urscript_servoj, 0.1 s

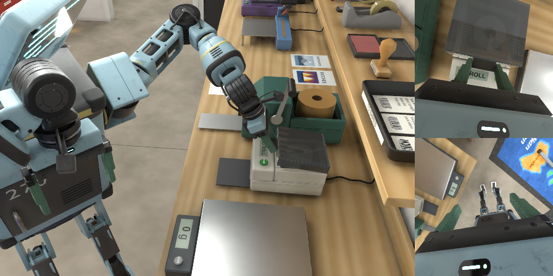R joints 130 7 -69 87 -66 113 -91, 366 12 1287, 0 0 -100, 0 -100 0, 110. L joints 67 120 -65 128 -111 57 -111, 298 602 1046, 36 36 -86, 71 -71 0, 50. Torso joints 479. Camera 853 -75 1753, -62 48 -63, 62 79 -1
servoj([2.2694, 0.1270, -1.2087, 1.5254, -1.1445, 1.9708, -1.5796]) # right
rq_move(0) # right
servoj([1.1740, 2.0953, -1.1285, 2.2362, -1.9334, 0.9933, -1.9339]) # left
rq_move(139) # left
set_torso([0.479])

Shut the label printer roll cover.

servoj([2.2692, 0.1283, -1.2085, 1.5271, -1.1442, 1.9707, -1.5790]) # right
servoj([1.1541, 2.0770, -1.1643, 2.2335, -1.9547, 0.9696, -1.9162]) # left
rq_move(149) # left
